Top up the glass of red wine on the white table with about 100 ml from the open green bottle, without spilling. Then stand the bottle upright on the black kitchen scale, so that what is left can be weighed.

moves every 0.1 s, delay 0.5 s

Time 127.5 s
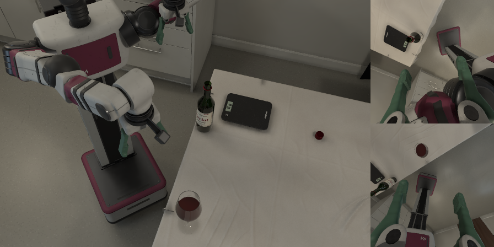C555 R472691369500600500412500453100e423655399 L490696479500600500412500453100e528665519

hold
L500501500501499501500
L500502500503497503500
L499505501505494505500
L498507501508492507500
L498509502510491510500
L498509503511489511500
R500500500 L499509502511489511500
L498509502511489511500
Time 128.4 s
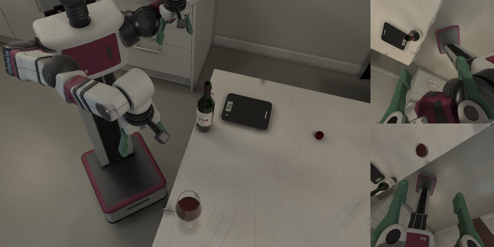C555 R472691369500600500412500453100e423655399 L490697479497600503413498450100e528665519

L497508503511490511500
L497508504512490510500
L497508503512489510500
L497508503511489510500
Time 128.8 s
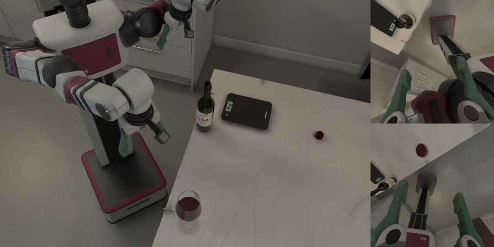C555 R472691369500600500412500453100e423655399 L489701480478596518424495436100e531671517

L498508503511490511500
L498508503512490511500e500515505
L497507503512489510500e498509508
L497507503511490510500e496503509
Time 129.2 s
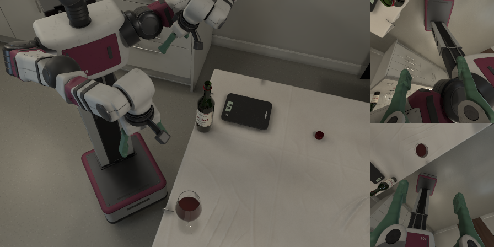C555 R472691369500600500412500453100e423655399 L488705481461588529434496425100e532675517

L497507503511490510500e495495511
L496507504512490510500e494492510
L497506504512489511500e495496509
L498507504511489511500e497515510
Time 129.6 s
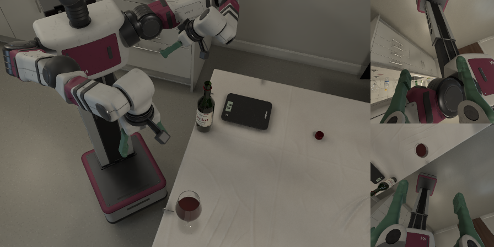C555 R472691369500600500412500453100e423655399 L487708482442573536448500415100e533683519

L498507504511489510500e498524511
L498507505512489510500e496528511
L498507505512489510500
L498506504511489510500
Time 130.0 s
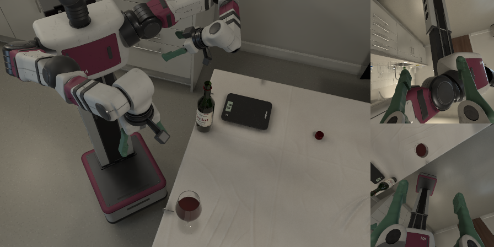C555 R472691369500600500412500453100e423655399 L486712484423553536463511408100e530682524

L499505504511489510500
L499505505512490511500
L499506505512489511500
L500506504512489510500
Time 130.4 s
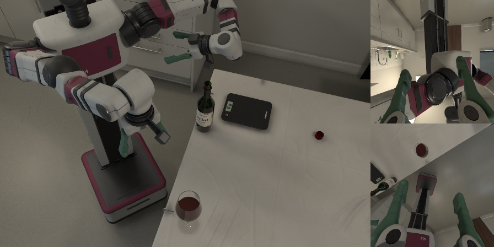C555 R472691369500600500412500453100e423655399 L485715486412536531475521405100e529691528

L500506504512489509500
L500506503511489510500
L500506503511489510500
L500507503511489510500
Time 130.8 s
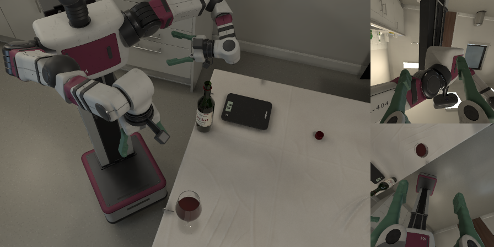C555 R472691369500600500412500453100e423655399 L485717487403516520487535407100e526699534

L501508503512489510500
L501507503511489511500
L501507503511489511500
L502508503511489511500
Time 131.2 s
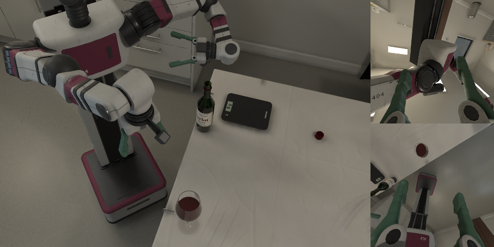C555 R472691369500600500412500453100e423654399 L485720489400496502497552414100e518706542

L503508503511489511500
L503508503511490512500
L503508503510490513500
L503509502510490513500
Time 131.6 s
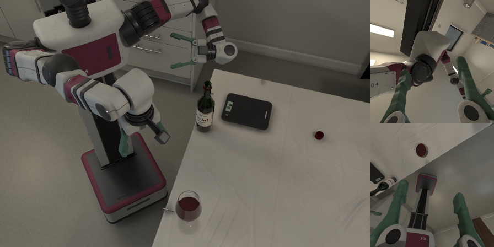C555 R472691369500600500412500453100e423654399 L486724491403481483501566425100e510712549

L503510501510491513500
L504511501509491513500
L505512500509491514500
L505512500509491515500
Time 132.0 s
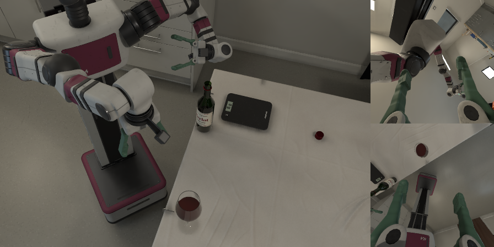C555 R472691369500600500412500453100e423654399 L488728492413468463499577437100e501718554

L505513500508491515500
L506514500508491515500
L506515499508492515500
L506515499508492515500
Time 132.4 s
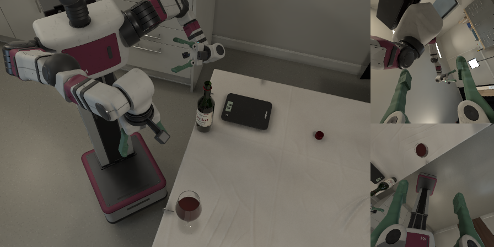C555 R472691369500600500412500453100e423654399 L490733492427458446490585448100e490725556

L506516500507492516500
L507517501507492516500
L507518501507493516500
L506518501507493516500
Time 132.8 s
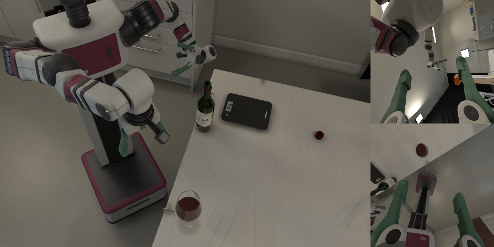C555 R472691369500600500412500453100e423654399 L492739493446451432476587457100e480731556

L506518500507493516500
L507519501507492516500
L508520501506492517500
L507520500506493517500
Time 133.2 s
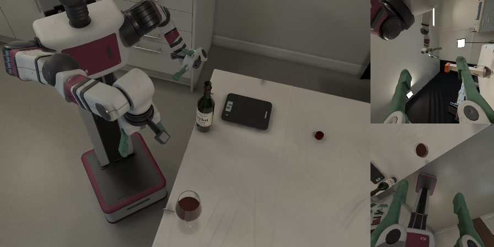C555 R472691369500600500412500453100e423654400 L495747493467448421459583462100e471735555

L508520501506493517500
L508521502505493517500
L508523502505493517500
L506523501505494517500
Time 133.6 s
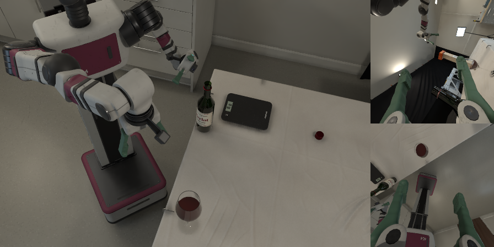C555 R472691369500600500412500453100e423654400 L498754493487450414445576465100e465738553

L505522501504494518500
L505523501504493518500
L506524501504493518500
L507524502504494518500
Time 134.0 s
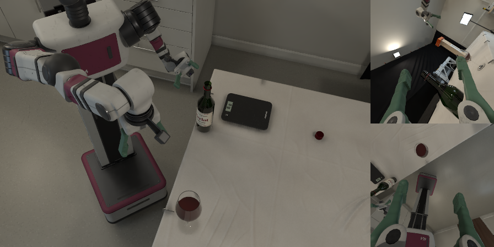C555 R472691369500600500412500453100e423654400 L501763494508456410431562463100e459740551

L507524501504494518500
L507523501503494518500
L506523501503494518500
L506525500503494518500
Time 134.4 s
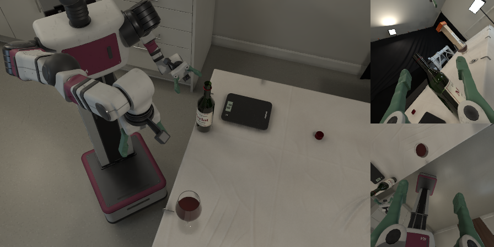C555 R472691369500600500412500453100e423654400 L504775495530469410419541458100e452742548

L505524500503495517500
L505521500503496515500
L504516501502496512500
L502511500501497508500
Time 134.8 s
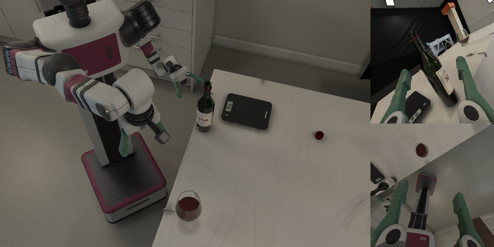C555 R472691369500600500412500453100e423654400 L507784495543481412415523453100e450743546

L501506500501499504500
hold
hold
L500500499
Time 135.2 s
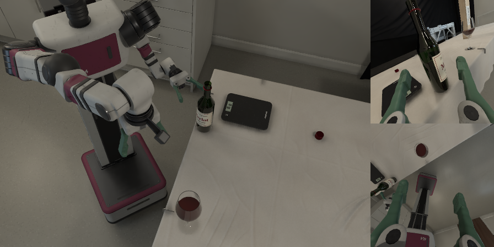C555 R472691369500600500412500453100e423654400 L509794495552496415415504448100e448744545

L502500497
L504500494
L508500490
L510500486
L512500483
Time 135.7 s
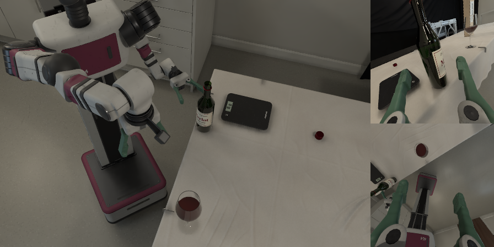C555 R472691369500600500412500453100e423654400 L509796495554500416416500446100e447745544

L513500482
L513500482
L512500483
L512500482
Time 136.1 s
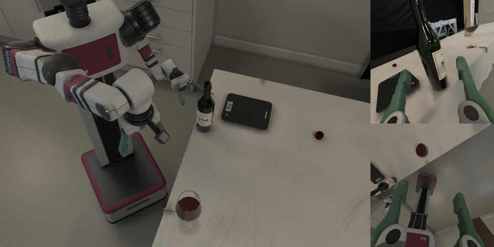C555 R472691369500600500412500453100e423654400 L512796492554500416416500446100e449746543

L512501482
L511501484
L509501487
L506500490
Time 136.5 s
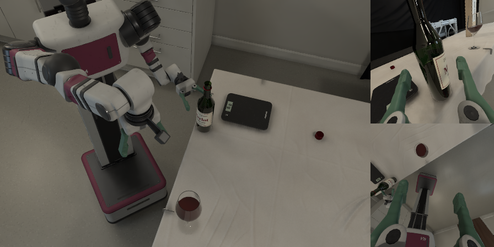C555 R472691369500600500412500453100e423654400 L517796484554499416416500446100e452749540

L504500493
hold
hold
hold
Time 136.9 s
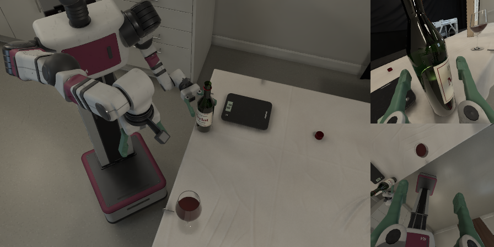C555 R472691369500600500412500453100e423654400 L522797476554499416416500446100e455752537

hold
L499500500500500500460
L498500499
hold
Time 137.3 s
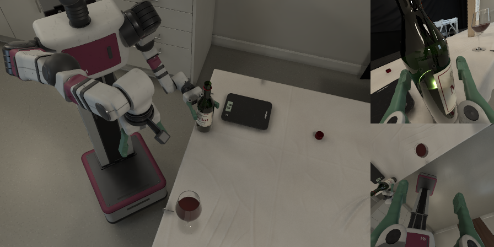C555 R472691369500600500412500453100e423654400 L524797474554499416416500446100e456752537

hold
hold
hold
hold
hold
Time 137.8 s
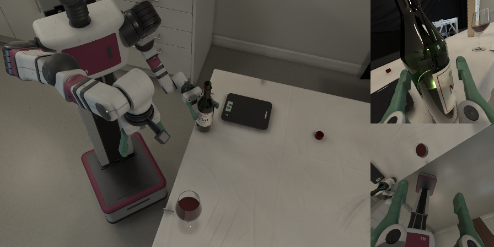C555 R472691369500600500412500453100e423654400 L523797474554499416416500446097e455752537

hold
hold
hold
L500499500
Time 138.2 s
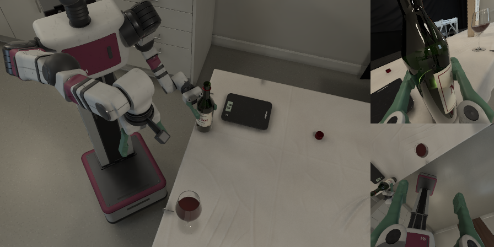C555 R472691369500600500412500453100e423654400 L523797474554499416416500446074e455752537

L500496500
L500492500
L500486500
L499484499
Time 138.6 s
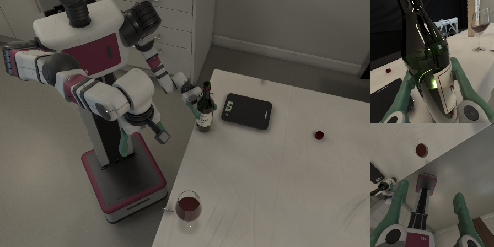C555 R472691369500600500412500453100e423654400 L523797474554499416416500446074e455752537

L499483498
L500483495
L501485494
L501488495
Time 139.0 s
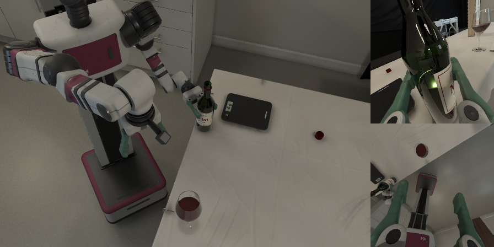C555 R472691369499600500412499453100e423654400 L524795474554500416416500446074e455752537

L501491496
L500495498500500500500
hold
hold
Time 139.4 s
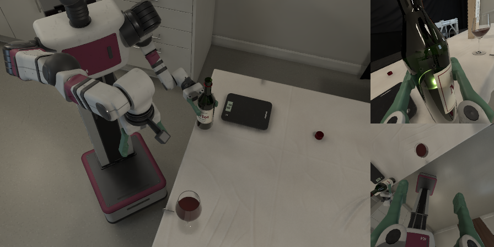C555 R472691369500600500412500453100e423654400 L524789472554500416416500446074e453749540

hold
hold
L498498500
hold
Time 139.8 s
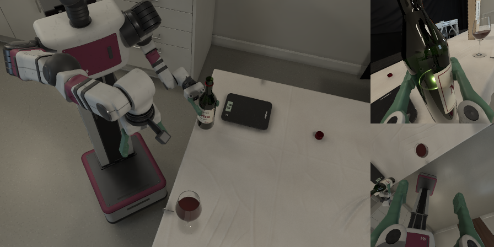C555 R472691369500600500412500453100e423654400 L525787471554500416416500446074e453748541

hold
hold
L499498499
L499497498
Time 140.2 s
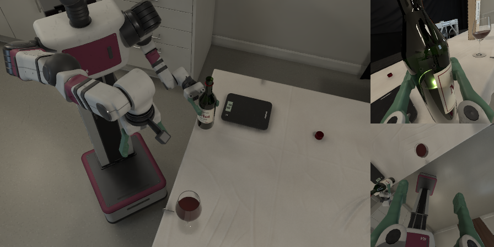C555 R472691369500600500412500453100e423654400 L525787471554500416416500446074e453748541

L499496497
L500496496
L501495494
L502494492
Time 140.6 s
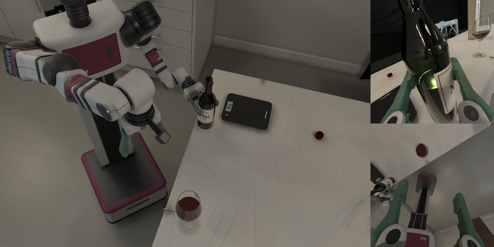C555 R472691369500600500412500453100e423654400 L524787471554500416416500446074e453748541

L503494490500501500500
L503494488
L503494486500502500500
L503493485
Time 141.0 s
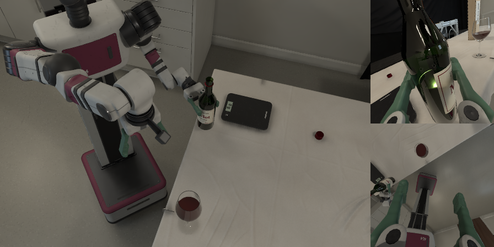C555 R472691369500600500412500453100e423654400 L525786469554500416416500446074e453749541

L504491484500503499500
L505490483500503499500
L505492481500503500500
L505492479500504500500
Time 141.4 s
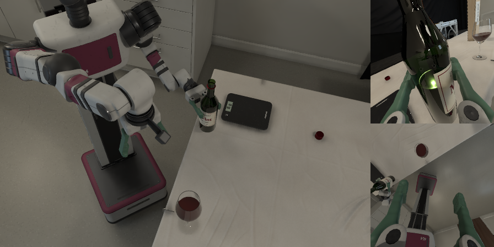C555 R472691369500600500412500453100e423654400 L527784464552500415415499448074e455750539

L505492478500505500500
L505493477500505500500
L504493477500505499500
L504493477500505499500
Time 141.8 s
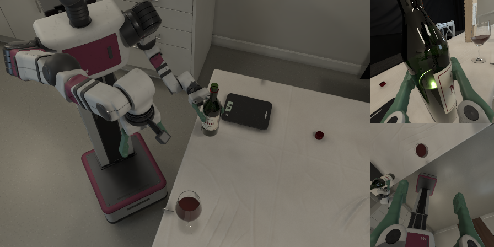C555 R472691369500600500412500453100e423654400 L529781456549500413413500451074e458752537

L504492476500505499500
L504493475500505499500
L505494475501506498500
L506496474502506497500
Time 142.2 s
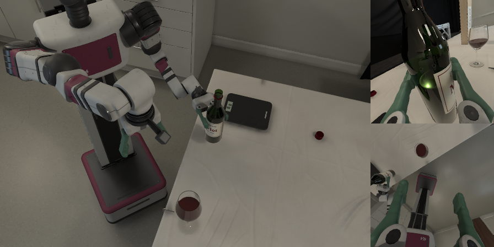C555 R472691369500600500412500453100e423654400 L531779447543500410410500457074e463755533

L506496473502506495500
L507496473502505494500
L506496473502505493500
L505496472502505492500
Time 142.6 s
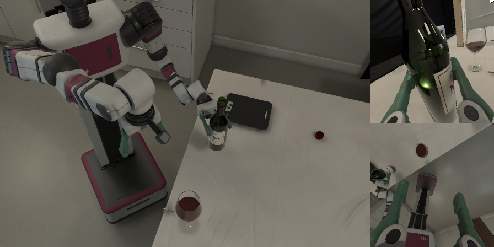C555 R472691369500600500412500453100e423654400 L533777436536500407407501464074e470758527

L505496472503504491500
L505496473503504490500
L504496473503504489500
L504496473503503488500
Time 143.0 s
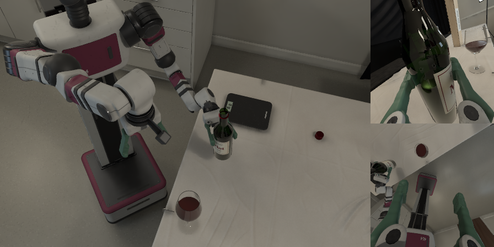C555 R472691369500600500412499453100e423654400 L537776424528500404404509472074e478760519

L505496473503503488500
L505497474503502488500
L505497474502501487500
L504497475502501487500
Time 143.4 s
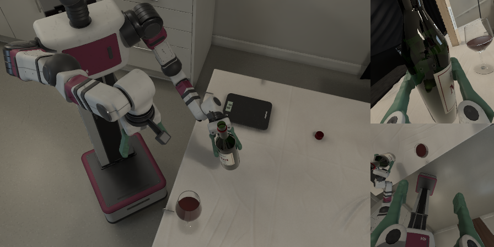C555 R472691369500600500412500453100e423654400 L540775410520500402405526480074e487761505

L502497476503501487500
L501497478503500487500
L502496479503500487500
L503496480503500487500
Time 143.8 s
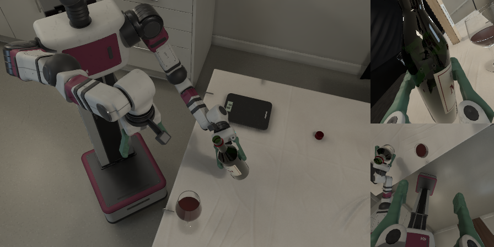C555 R472691369500600500412499453100e423654400 L542775398517499401411544484074e491760493

L503496480502500487500
R498499501 L503497481502500487500
L503497483503500487500
L502497485503499488500
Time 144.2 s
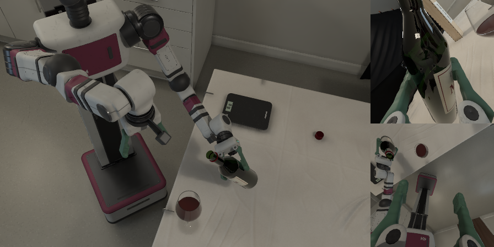C555 R472691369500600500412500453100e423654400 L544775387516500401421560487074e494758483

L501496487502499489500
L502496488502500489500
L502497488502500490500
L502498489502500491500
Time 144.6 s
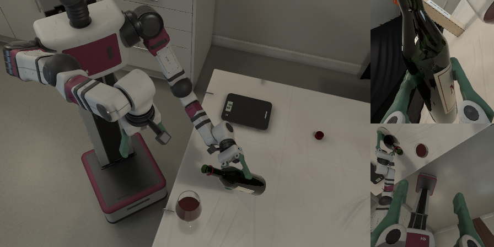C555 R472691369500600500412500453100e423654400 L546774378516500401434575490074e496755473

L501498491501500492500
L500497493501500492500
L499497495501500493500
L499497496501500495500
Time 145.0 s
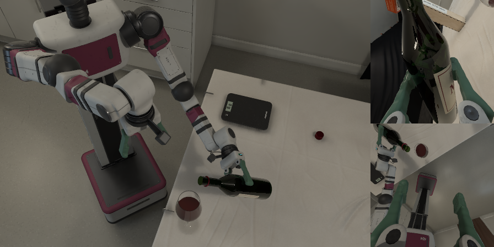C555 R472691369500600500412500453100e423654399 L547774372516500401447584491074e497752466

L500498497501500497500
L500498499501500497500
hold
hold
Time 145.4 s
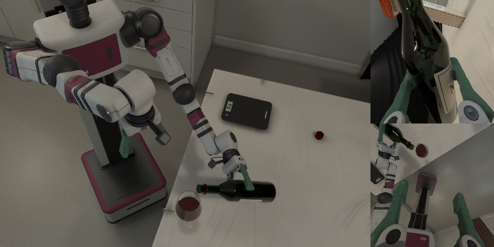C555 R472691369499600500412500453100e423654399 L548774369516500401456590493074e498749461

hold
hold
hold
L499496501
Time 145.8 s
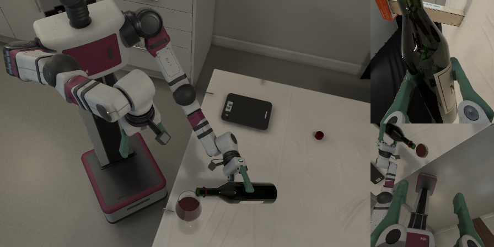C555 R472691369499600500412500453100e423654399 L548774368516501401459591494074e498748459

hold
hold
L498497501
hold
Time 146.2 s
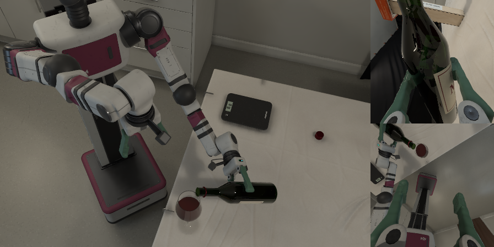C555 R472691369499600500412500453100e423654399 L548774368516501401459591494074e498748459

L498497501500500498500
hold
L499497500500500498500
L499496500500500497500
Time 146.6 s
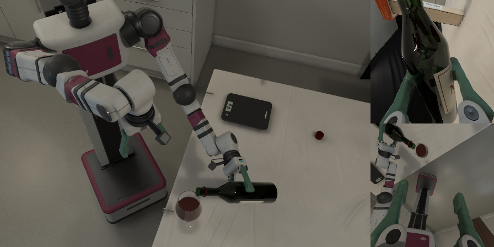C555 R472691369499600500412500453100e423654399 L548774368516501401459591494074e498748460

L499495500500500497500
L499495501501500496500
L499495501501500495500
L498494501500500494500
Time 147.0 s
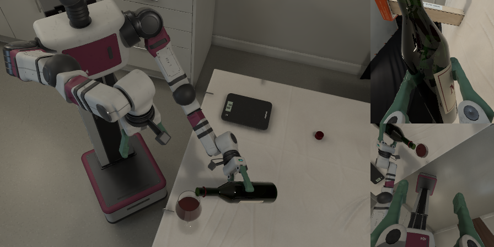C555 R472691369499600500412500453100e423654399 L548774368516501401460591494074e498748460

L497494501500500494500
L497494500501500495500
L498495500501500495500
L498494500501500494500
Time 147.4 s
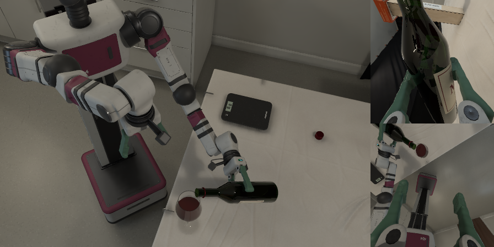C555 R472691369499600500412500453100e423654399 L548773368517501401464593495074e498748460

L499493501501500494500
L499493501501500494500
L498493501500500495500
L497494501500500495500
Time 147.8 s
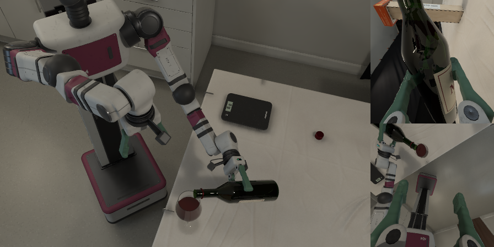C555 R472691369499600500412500453100e423654399 L548772367517500401471596496074e498749462

L497495501501500495500
L498495501
L498495501500501497500
L498496501
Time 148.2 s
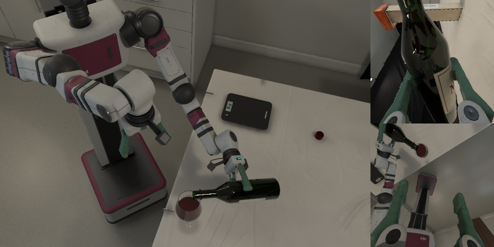C555 R472691369499600500412500453100e423654399 L548770367517500401479598497074e498750463

L498496500500500498500
hold
hold
hold
